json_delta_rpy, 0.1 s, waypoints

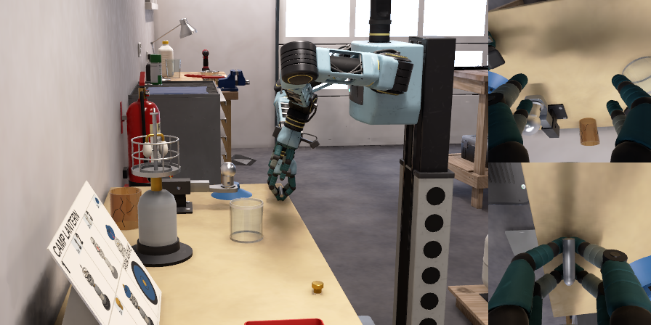R 330 -140 22, 10 -16 -98, 99 6 10, 0, tips 19 -7 130, 19 5 130, -19 4 129, -19 -5 130. L 358 42 151, 34 -3 -94, 10 99 0, 99, tips 19 58 131, 19 -57 131, -19 -57 132, -19 57 131. Base. Camera 545 1997 614, -4 -97 -22, -100 5 0

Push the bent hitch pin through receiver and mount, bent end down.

{"right": {"position": {"x": 10.6, "y": 0.3, "z": -0.1}, "rotation": {"roll": -0.1, "pitch": 5.2, "yaw": -0.8}, "thumb": {"thumb_x": 0.0, "thumb_y": 6.7, "thumb_z": -2.6}, "index": {"index_x": 0.0, "index_y": -11.3, "index_z": -5.6}, "middle": {"middle_x": 0.0, "middle_y": -9.5, "middle_z": -4.3}, "ring": {"ring_x": 0.0, "ring_y": 8.9, "ring_z": -4.3}}, "left": {"position": {"x": -0.2, "y": -0.4, "z": 0.8}, "rotation": {"roll": 0.0, "pitch": 0.0, "yaw": 0.4}, "thumb": {"thumb_x": 0.0, "thumb_y": -0.7, "thumb_z": 0.0}, "index": {"index_x": 0.0, "index_y": 0.6, "index_z": 0.0}, "middle": {"middle_x": 0.0, "middle_y": -0.1, "middle_z": 0.0}, "ring": {"ring_x": 0.0, "ring_y": 0.2, "ring_z": 0.0}}, "base": {"forward": 0.7, "left": 0.0, "turn_left": 0.0}}
